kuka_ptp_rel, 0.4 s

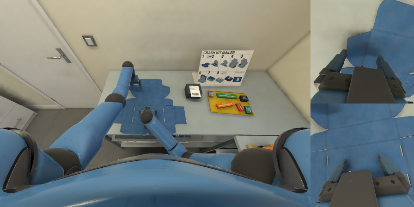R joints -45 4 103 -25 -79 42, 482 52 21, 61 1 -79, 2 -100 0, 94. L joints -2 51 40 3 -91 2, 702 180 46, 1 -5 -100, 0 -100 5, 94. Torso joints 685. Base. Head 0 58. Camera 96 0 747, 53 0 -85, 0 -100 0

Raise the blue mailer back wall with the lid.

L: PTP_REL {A1 -0.10, A2 -0.02, A3 0.49, A4 0.00, A5 -0.47, A6 0.12}
